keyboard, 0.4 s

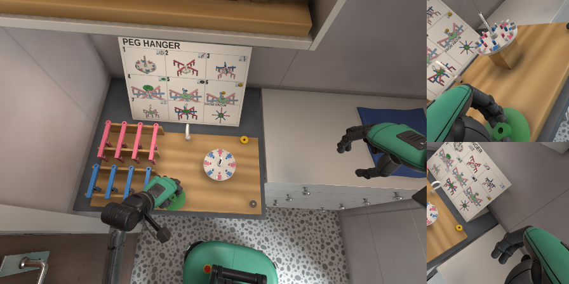R 315 399 140, 1 100 -1, -33 2 94, 40, tips 15 19 124, 23 74 125, 7 74 125, -10 41 66, -22 39 60. L -92 698 105, 9 99 -5, -53 1 -85, 17, tips 16 -29 124, 23 -61 125, 6 -62 124, -10 -43 56, -22 -42 51. Base. Camera 747, 5 92 40, 100 -6 0

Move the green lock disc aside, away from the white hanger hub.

R> x1 L> f6 x15 thumb -1 1 1
